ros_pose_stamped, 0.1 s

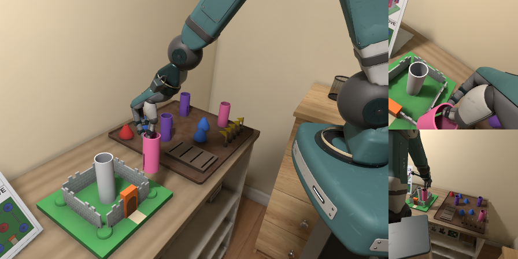R 499 -120 188, -8 24 -97, 81 -55 -20, 0, tips 15 40 123, 16 54 125, 7 44 66. Base. Camera 402 454 557, -4 -86 -51, -100 -1 9
pose: {position: {x: 0.4990, y: -0.1198, z: 0.1875}, orientation: {x: -0.881, y: -0.457, z: -0.021, w: 0.124}}
gripper: {position: 0.0000}
thumb: {thumb_x: 0.0155, thumb_y: 0.0399, thumb_z: 0.1233}
index: {index_x: 0.0164, index_y: 0.0540, index_z: 0.1246}
middle: {middle_x: 0.0065, middle_y: 0.0440, middle_z: 0.0665}
base: {forward: 0.0000, left: 0.0000, turn_left: 0.000}

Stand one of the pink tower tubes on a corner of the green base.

pose: {position: {x: 0.5020, y: -0.1007, z: 0.1801}, orientation: {x: -0.824, y: -0.562, z: 0.015, w: 0.077}}
thumb: {thumb_x: 0.0161, thumb_y: 0.0424, thumb_z: 0.1226}
index: {index_x: 0.0168, index_y: 0.0515, index_z: 0.1238}
middle: {middle_x: 0.0065, middle_y: 0.0440, middle_z: 0.0663}
